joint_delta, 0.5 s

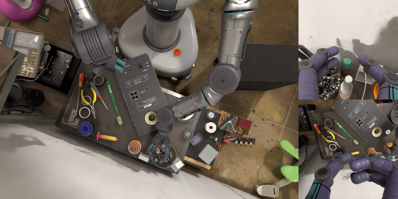R joints 151 3 38 90 -21 -69 -49, 322 -46 379, 0 0 -100, 0 100 0, 0, tips 0 0 96, 8 7 72, -8 7 72. L joints 65 23 75 60 -9 45 24, 535 171 112, 91 13 -39, 14 -99 0, 21, tips 0 17 96, 8 -16 97, -8 -16 97. Torso joints 65. Camera 417 100 989, -8 -3 -100, -36 93 0

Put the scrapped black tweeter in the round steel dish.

Rt500500500i500500500m500500500 L527531498565528527474501t500500500i500499500m500501500
